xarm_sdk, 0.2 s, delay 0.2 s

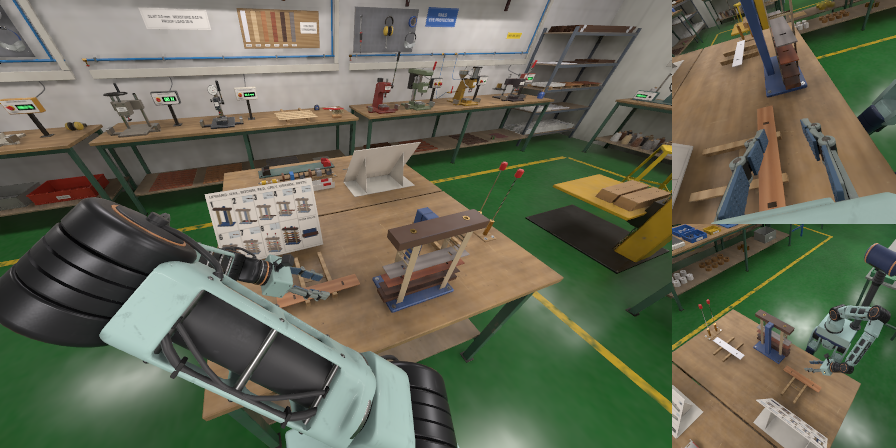R 414 16 132, 0 -77 -64, -100 0 1, 60. Base. Head -20 39. Camera 1 107 718, 73 -26 -63, -33 -94 0
arm.set_servo_cartesian([414.1, 16.1, 131.6, 179.4, -50.1, -89.4])
arm.set_gripper_position(367)
base.move(0.0, 0.0, 0.0)
head.move(-19.5, 39.0)

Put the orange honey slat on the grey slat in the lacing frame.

arm.set_servo_cartesian([446.2, 101.8, 96.0, 179.5, -52.9, -89.6])
base.move(-0.2, -0.1, 0.0)
